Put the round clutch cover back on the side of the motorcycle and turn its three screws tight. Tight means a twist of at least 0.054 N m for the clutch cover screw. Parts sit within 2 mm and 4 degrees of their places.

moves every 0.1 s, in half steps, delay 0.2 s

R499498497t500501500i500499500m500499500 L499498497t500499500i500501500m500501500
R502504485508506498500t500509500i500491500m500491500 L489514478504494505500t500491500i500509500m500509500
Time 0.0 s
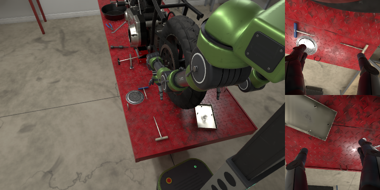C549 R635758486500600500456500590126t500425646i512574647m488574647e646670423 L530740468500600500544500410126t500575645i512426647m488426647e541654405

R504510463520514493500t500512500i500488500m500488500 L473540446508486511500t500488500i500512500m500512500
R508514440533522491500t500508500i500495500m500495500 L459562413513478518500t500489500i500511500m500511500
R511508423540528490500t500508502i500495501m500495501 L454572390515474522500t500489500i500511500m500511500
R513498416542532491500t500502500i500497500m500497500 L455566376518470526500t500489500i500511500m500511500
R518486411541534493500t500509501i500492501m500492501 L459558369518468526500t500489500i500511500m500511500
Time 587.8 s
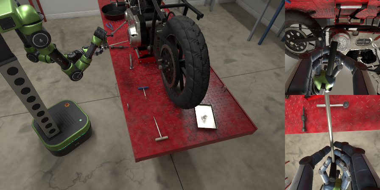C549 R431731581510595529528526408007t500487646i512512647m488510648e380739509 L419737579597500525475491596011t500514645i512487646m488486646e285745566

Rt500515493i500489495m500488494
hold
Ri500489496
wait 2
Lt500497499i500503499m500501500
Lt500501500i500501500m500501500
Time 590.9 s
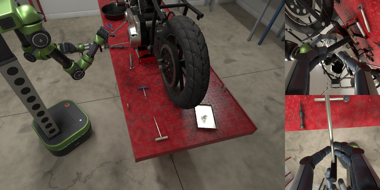C549 R431731582498597526526526407003t500490645i512510646m488510647e384737512 L410729576597499526486584553028t500523646i512478646m488478646e279745568

R496500503497498510500 L497498498359502465500
R497498501 L497498498359502465500
L497496498357502466500
L496496500357502466500
L497496501357500466500
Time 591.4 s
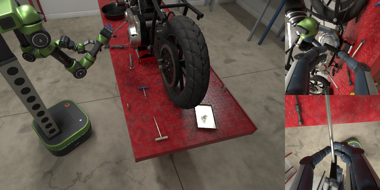C549 R431731582490597524525526407003t500490645i512510646m488510647e387736513 L410729576597500526507596474028t500523646i512478646m488478646e275745568

L497498501358500464500
L503498504381500470500
L509500508420500478500
L518498508
L524500506
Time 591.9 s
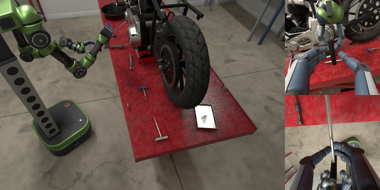C549 R431731582489597523525525407003t500490645i512510646m488510647e387736513 L410728576597501525523534409028t500523646i512478646m488478646e269745567

L527500506
L528498504
L523500504500500500500
L515498502
hold
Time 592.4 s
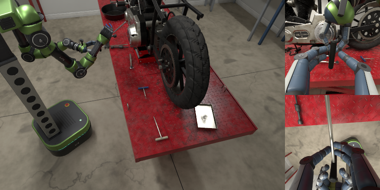C549 R431731582489597523525525407003t500490645i512510646m488510647e387736513 L415729578597500525525516404028t500523646i512478646m488478646e273745567

hold
hold
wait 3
L498496499500500504500
L498494499498498508500
L501492498498498512500
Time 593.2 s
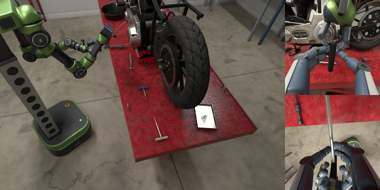C549 R431731582489597524525525407003t500490645i512510646m488510647e387736513 L417729578597500525525516404028t500523646i512478646m488478646e275745568

L501494498498498512500
L500494500497498510500
hold
hold
hold
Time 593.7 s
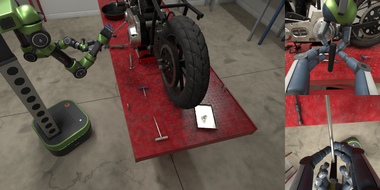C549 R431731582489597524525525407003t500490645i512510646m488510647e387736513 L417728578596507526525516404028t500523646i512478646m488478646e277745568

L498498499
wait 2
Rt500512495m500488494 Lt500494500i500504501m500507501
Lm500509501
L500498500t500494499i500505500m500505500
Lt500495500i500506500m500505500
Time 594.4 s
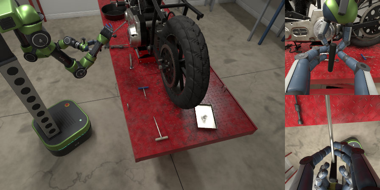C549 R431731582489597524525525407003t500489645i512510646m488509646e387736513 L417728578596508526525516404023t500520646i512480647m488481647e277745568

Lt500497499i500503499m500503499
Lt500489495i500508496m500510496
Lt500481490i500514493m500517492
Li500514494
Lt500481491i500514495m500517493
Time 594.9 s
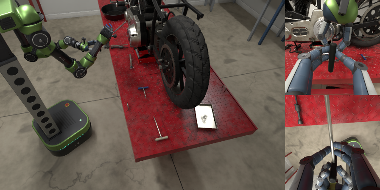C549 R431731582489597523525525407003t500489645i512510646m488509646e387736513 L417728578596508526525516404012t500515645i512485646m488485646e277745568

Lt500480490i500516494m500519492
Lt500479489i500517493m500520491
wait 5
Rt500506498i500494498m500494498
Rt500499500i500499500m500499500
Rt500499500i500502500m500501500
Rt500498500i500502500m500502500
hold
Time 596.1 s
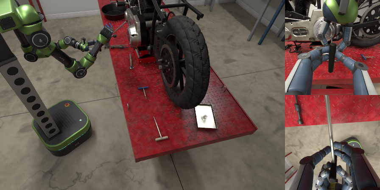C549 R431731582489597523525525407005t500488645i512510646m488510647e387736513 L418728578596508526525516404011t500513644i512486646m488486646e278745568

hold
R498504499
R497512501
R500522500t500501500
R503528502t500500499m500501500
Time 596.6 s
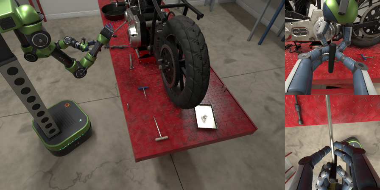C549 R431731582489597524525526407009t500486645i512512646m488512647e387736513 L417728578596508526525516404011t500513644i512486646m488486646e277745568

R506526501t500499500i500501500
hold
Rm500501500
Ri500501500
hold
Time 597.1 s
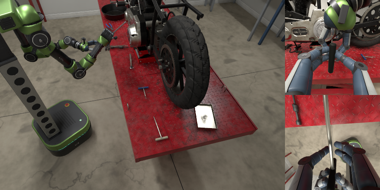C549 R432736582489597523525525407010t500486645i512513646m488513647e385737512 L417728578596508526525516404011t500513644i512485646m488486646e277745568

hold
R500500504502502497500t500504500i500496500m500495500
R507500508503504490500 L497498501503500499500
R516498512505506482500t500504500i500495500m500495500 L498494499512502502500
R530494512506504473500t500504500i500495500m500494500 L501490498524504506500
R539490513509502468500t500504500i500495500 L502486497534504510500
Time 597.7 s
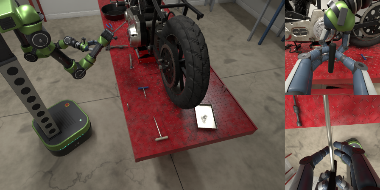C549 R433736584493597525525526407003t500489645i512510646m488509647e385737512 L417728578596508526525517405011t500513644i512485646m488486646e278745568

R544490511508500465500t500504500i500496500 L504482497539504513500
R547490510509500464500t500502499i500498499m500497499 L504482497541504514500
R547490510509500464500t500503499i500498499m500497499 L501482498541506514500
R546490512509500464500i500498499m500497499 L502484497541506514500
R546490512509500464500 L502482497539506513500
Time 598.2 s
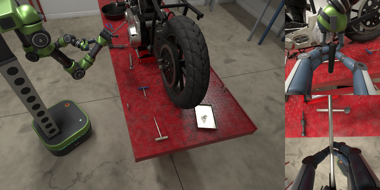C549 R442735586514594530530525408000t500494645i512505646m488504647e384737511 L418725578596510525519541411011t500513644i512485646m488486646e282745569

R543488513508500470500 L504484497537506512500
R541488514506500476500 L507488499535506511500
R539488513505500482500 L509488500534506510500
R534488512503500486500 L510490503531504510500
R526492507 L506494501523502508500
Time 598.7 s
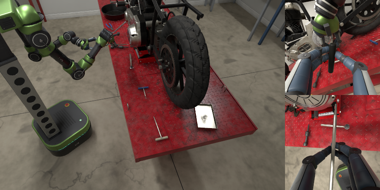C549 R450733589530589534534524409000t500494645i512505646m488504647e383738511 L419723577596511524512561422011t500513644i512485646m488486646e286744569

R513494505 L503494502
hold
Lt500480490m500521490
hold
hold
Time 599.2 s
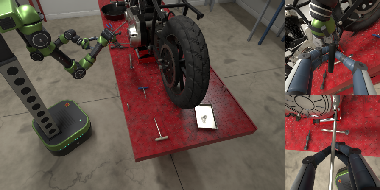C549 R455732590534587535535523409000t500494645i512505646m488504647e385737512 L421722578596512524509570429011t500513644i512485646m488486646e290744569

hold
R497500501 L497500501
R496502503 L499500502
hold
R497502505 L500500504
hold
L501500503
hold
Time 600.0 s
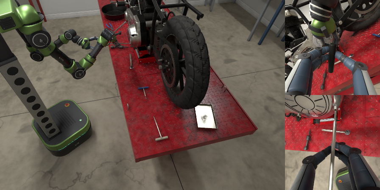C549 R455733590534587535535523409000t500494645i512505646m488504647e384737512 L421722578596512524509570429011t500513644i512486646m488486646e290744569

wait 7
R498498499
R499498497 L500498500
hold
L502498501
hold
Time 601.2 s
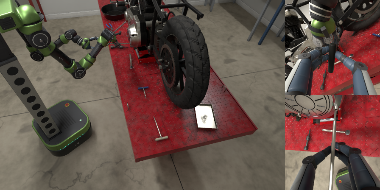C549 R455733591534587535535523409000t500494645i512505646m488504647e385737512 L422722578596512524509570429011t500513644i512486646m488486646e291744569

R497498498
hold
hold
L498498499
R498498499
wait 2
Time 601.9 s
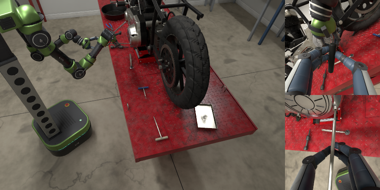C549 R455733590534587535535523409000t500494645i512505646m488504647e385737512 L422722579596512524509570429011t500513644i512486646m488486646e291744570

hold
R497496501 L500498500
R497494501
hold
L500500500
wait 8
R498496499
hold
R498494499
hold
hold
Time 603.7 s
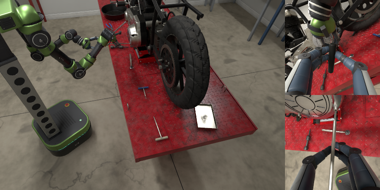C549 R455732591534587535535523409000t500494645i512505646m488504647e385737512 L422722579596512524509570429010t500513644i512486646m488486646e291744570

Lt500480491i500518492m500522489
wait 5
L500500500507502499500
L500502500515502502500
L501502498522504506500
R498496499 L501502498525504505500
L502500497527502506500
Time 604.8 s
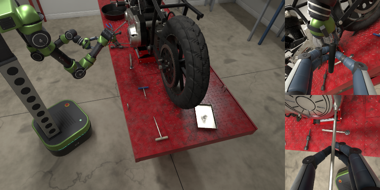C549 R455732591534587535535523409000t500494645i512506647m488504647e385737512 L422723578596512524508573432010t500514644i512486645m488487646e291744569

L502502497527502506500
L502502497527502506500
R498496499 L501502498526502507500
L500502500526502507500
L501502498527504506500
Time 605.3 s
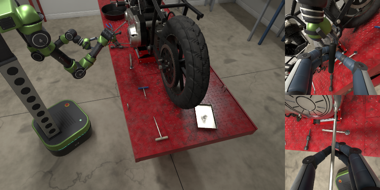C549 R455732591534587535535523409000t500494645i512506647m488504647e385737512 L422723578596512524504583444010t500514644i512486645m488487645e292744569

Ri500497499 L501504498527504506500
L501504498527504506500
L500504500527502506500
Rm500497499 L500502500527502506500
L500502500527502506500
